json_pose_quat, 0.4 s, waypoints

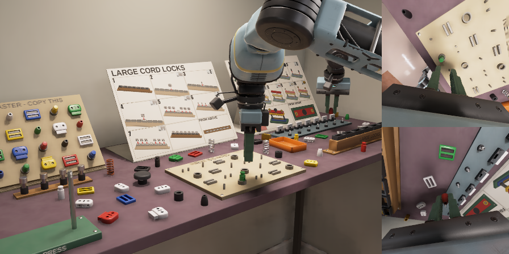R 609 -340 90, 13 -26 -96, 89 46 0, 15. L 509 286 82, 1 0 -100, 66 -75 0, 24. Base. Camera -87 1073 397, 69 -68 -24, -70 -71 0
{"right": {"position": [0.609, -0.340, 0.090], "rotation": [0.127, 0.513, 0.846, -0.079], "gripper": 0.015}, "left": {"position": [0.509, 0.286, 0.082], "rotation": [0.001, -0.936, -0.352, -0.003], "gripper": 0.024}, "base": [0.000, 0.000, 0.000]}

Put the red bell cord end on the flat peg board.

{"right": {"position": [0.604, -0.187, 0.086], "rotation": [0.139, 0.333, 0.931, -0.050], "gripper": 0.009}}
